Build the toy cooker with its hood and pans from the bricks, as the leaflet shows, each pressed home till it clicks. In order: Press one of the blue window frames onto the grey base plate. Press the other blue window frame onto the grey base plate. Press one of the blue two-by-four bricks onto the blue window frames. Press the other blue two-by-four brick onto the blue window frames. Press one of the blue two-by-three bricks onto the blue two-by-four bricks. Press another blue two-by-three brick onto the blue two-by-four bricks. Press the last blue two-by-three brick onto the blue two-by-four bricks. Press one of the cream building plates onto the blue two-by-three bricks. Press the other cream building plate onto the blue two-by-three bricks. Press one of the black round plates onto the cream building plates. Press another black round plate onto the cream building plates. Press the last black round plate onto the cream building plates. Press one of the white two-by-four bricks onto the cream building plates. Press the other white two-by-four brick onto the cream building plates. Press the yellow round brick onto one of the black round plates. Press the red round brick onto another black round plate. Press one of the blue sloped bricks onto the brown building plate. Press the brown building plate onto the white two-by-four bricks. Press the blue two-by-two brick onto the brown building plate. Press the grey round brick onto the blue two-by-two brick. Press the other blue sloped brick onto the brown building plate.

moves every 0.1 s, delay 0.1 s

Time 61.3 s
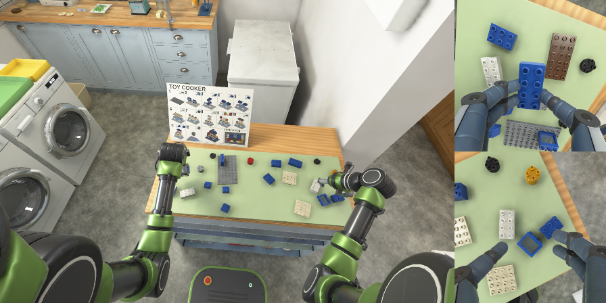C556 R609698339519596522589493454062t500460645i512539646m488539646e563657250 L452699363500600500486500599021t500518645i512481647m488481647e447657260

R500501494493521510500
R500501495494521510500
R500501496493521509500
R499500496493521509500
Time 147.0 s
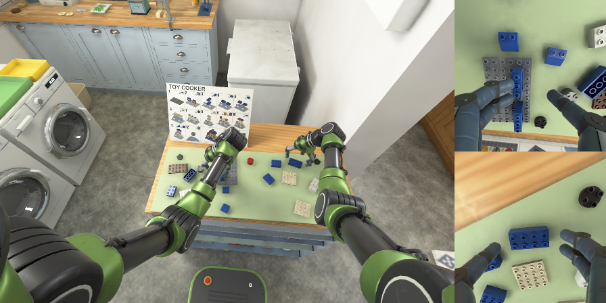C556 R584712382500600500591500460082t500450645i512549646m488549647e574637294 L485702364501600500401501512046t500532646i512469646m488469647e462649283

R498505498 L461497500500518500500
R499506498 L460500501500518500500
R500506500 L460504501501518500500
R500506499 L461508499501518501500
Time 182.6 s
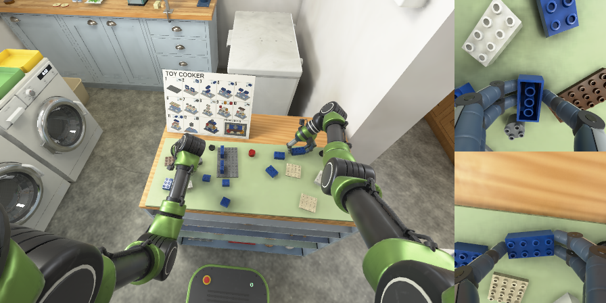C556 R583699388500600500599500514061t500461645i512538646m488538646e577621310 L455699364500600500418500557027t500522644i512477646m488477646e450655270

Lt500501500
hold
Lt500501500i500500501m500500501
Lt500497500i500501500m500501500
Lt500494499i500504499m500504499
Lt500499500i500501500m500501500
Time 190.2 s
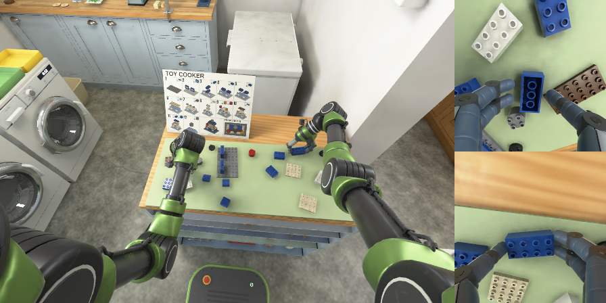C556 R583699388500600500599500514061t500461645i512538646m488538646e577621310 L455695364500600500418500557043t500530646i512470646m488470647e451655271

L499505501
L499508500
L500508499
L500507499
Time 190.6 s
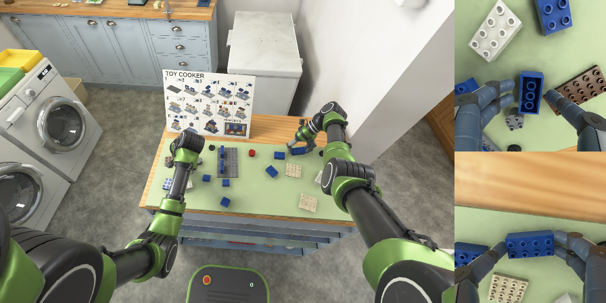C556 R583699388500600500599500514061t500461645i512538646m488538646e577621310 L455697365501600500418501557043t500530646i512470646m488470647e450655271

L500504499
hold
hold
hold
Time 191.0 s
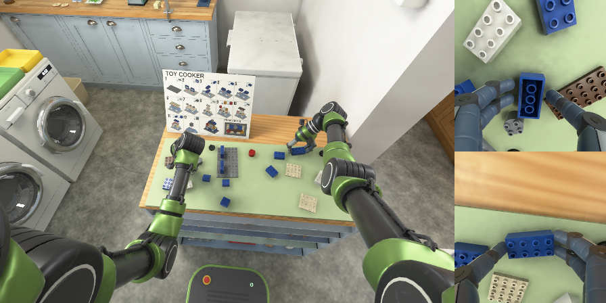C556 R583699388500600500599500514061t500461645i512538646m488538646e577621310 L455698365501600500418501557043t500530646i512470646m488470647e450655271

Lt500495500i500504500m500504500
Li500505500m500505500
Lt500494500m500505500
Lt500494500i500505500m500505500
Lt500494500i500505500m500505500
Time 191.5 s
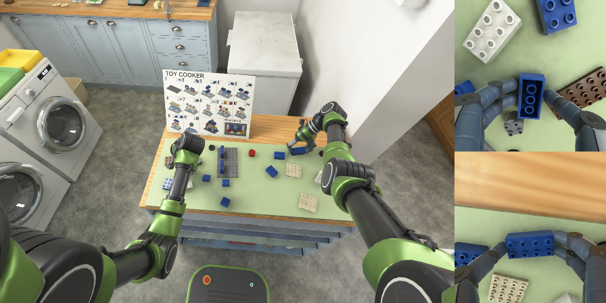C556 R583699388500600500599500514061t500461645i512538646m488538646e577621310 L455699365501600500418501557034t500526646i512474646m488474647e450655271

Lt500494500i500505500m500505500
Lt500494500i500505500m500505500
Lt500493500i500506500m500506500
Lt500493499m500507499
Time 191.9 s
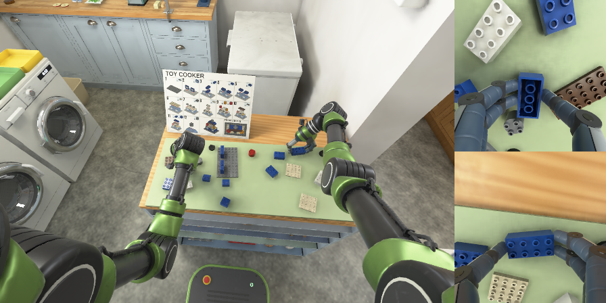C556 R583699388500600500599500514061t500461645i512538646m488538646e577621310 L455698365501600500418500557026t500521646i512478647m488478647e450655271

Lt500497498i500506499m500507499
Lt500496498i500502499m500503499
Lt500491497i500505498m500505498
Lt500487496i500508497m500508497
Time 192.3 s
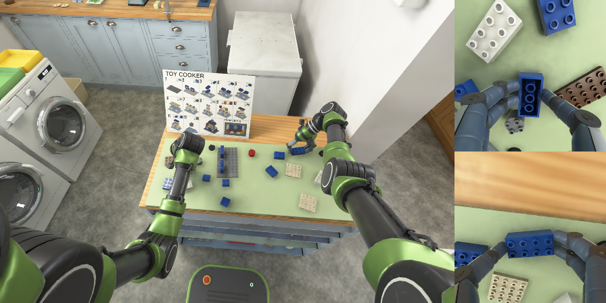C556 R583699388500600500599500514061t500461645i512538646m488538646e577621311 L455698365501600500418501557024t500521646i512479647m488480647e450655271

Lt500485495i500511497m500511497
L499502499
L499502499
hold
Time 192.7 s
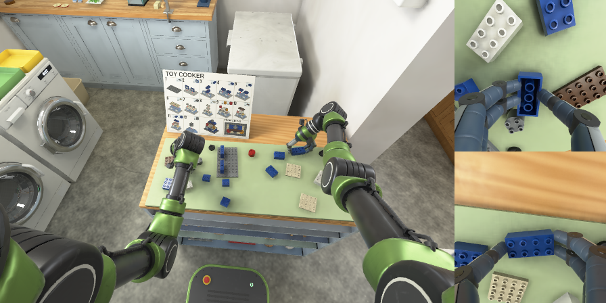C556 R583699388500600500599500514061t500461645i512538646m488538646e577621311 L455697365501600500418501557021t500518645i512479646m488480646e450655272

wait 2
L500502500
L500501500
hold
L499501500
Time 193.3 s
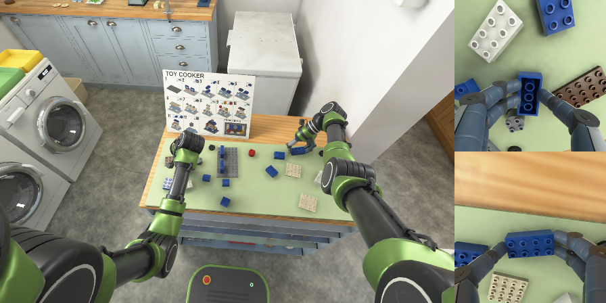C556 R583699388500600500599500514061t500461645i512538646m488538646e577621311 L455697365501600499418501557021t500518645i512480646m488480647e450655272

hold
Lt500495499m500507498
hold
Li500503500m500503500
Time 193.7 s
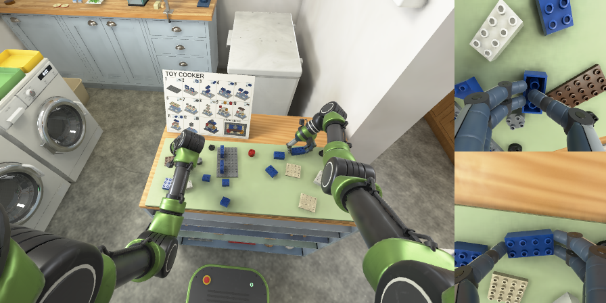C556 R583699388500600500599500514061t500461645i512538646m488538646e577621311 L455696365501600500418501557001t500505641i512487644m488488644e450655272

Lt500499501i500503500m500503500
hold
Lt500499500i500503499m500504499
L499504498t500499500i500503499
Lt500499500
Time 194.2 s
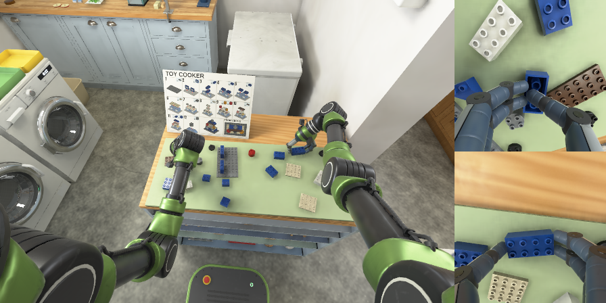C556 R583699388500600500599500514061t500461645i512538646m488538646e577621311 L455696365501600500418500557000t500503641i512490644m488490644e450655272

L499503499i500502500
Lm500502500
Li500502500
Lt500499500
Lm500502500
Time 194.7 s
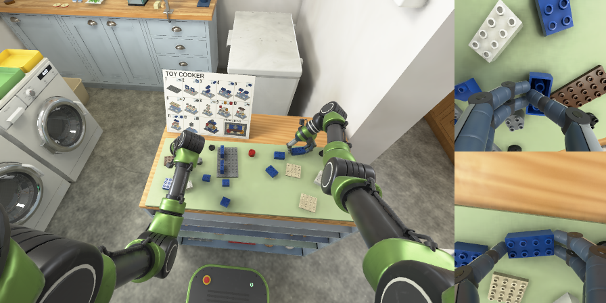C556 R583699388500600500599500514061t500461645i512538646m488538646e577621310 L455696365501600500418501557000t500502641i512492644m488492644e450655271

Lt500506505i500497503m500497503
Lt500505505i500499503m500499503
Lt500510504i500497502m500496502
L500500499t500509502
L500499499
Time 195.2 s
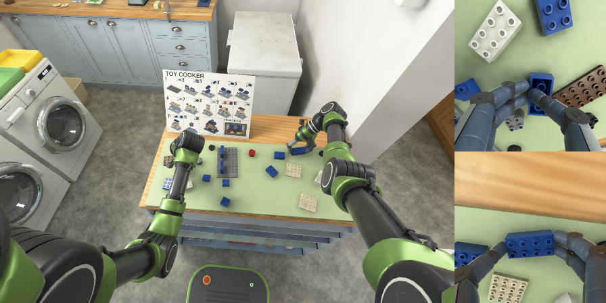C556 R583699388500600500599500514061t500461645i512538646m488538646e577621310 L455696365500600500418501557001t500507644i512489646m488489647e450655271

L500496499
L500493499
L500487499
L500482499
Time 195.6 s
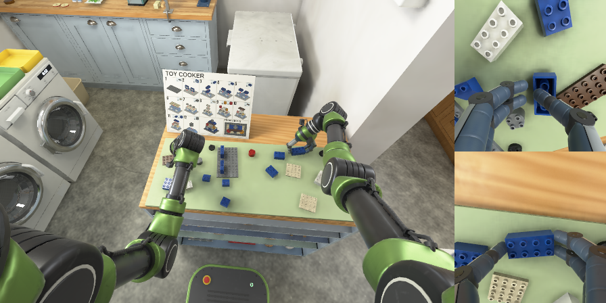C556 R583699388500600500599500514061t500461645i512538646m488538646e577621310 L455695365501600500418501557008t500513645i512488646m488488647e451655271

L500481499
L500483499t500499500
L500489499
hold
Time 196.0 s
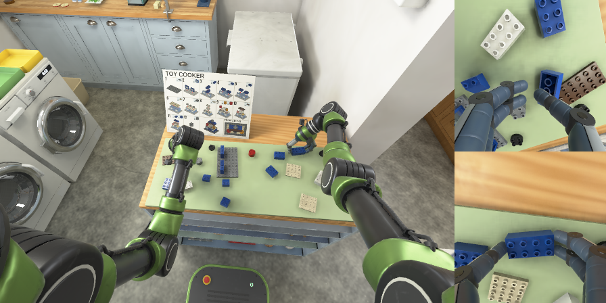C556 R583699388500600500599500514061t500461645i512538646m488538646e577621310 L455689365501600500418501557008t500513645i512488646m488488647e451654272

hold
hold
hold
Lt500501500i500499500
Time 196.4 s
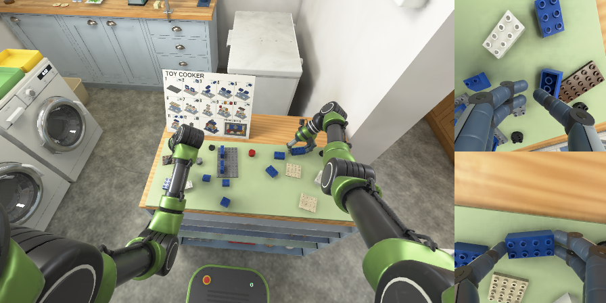C556 R583699388500600500599500514061t500461645i512538646m488538646e577621310 L455689365501600500418501557008t500513645i512488646m488488647e451654272

Lt500509503i500491503m500491503
Lt500528506i500472506m500472506
Lt500545504i500452503m500458504
Lt500551497i500454499m500457499
Lt500536494i500464494m500463494
